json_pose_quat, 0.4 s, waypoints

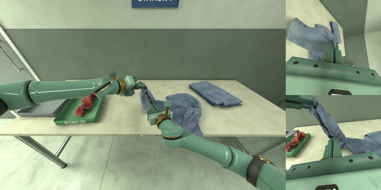R 541 -54 1024, 95 26 -18, 27 -96 3, 4. L 588 4 1123, 60 -72 -35, -26 -58 77, 3. Base. Head 0 37. Camera 151 0 1394, 80 0 -60, 0 -100 0
{"right": {"position": [0.541, -0.054, 1.024], "rotation": [0.077, -0.760, -0.116, -0.635], "gripper": 0.004}, "left": {"position": [0.588, 0.004, 1.123], "rotation": [0.455, 0.820, 0.035, 0.347], "gripper": 0.003}, "base": [0.000, 0.000, 0.000], "head": [0.001, 0.649]}

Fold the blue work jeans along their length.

{"right": {"position": [0.538, -0.053, 1.027], "rotation": [0.047, -0.767, -0.173, -0.616], "gripper": 0.006}, "left": {"position": [0.583, 0.019, 1.122], "rotation": [0.459, 0.822, 0.050, 0.334], "gripper": 0.002}, "head": [0.000, 0.651]}
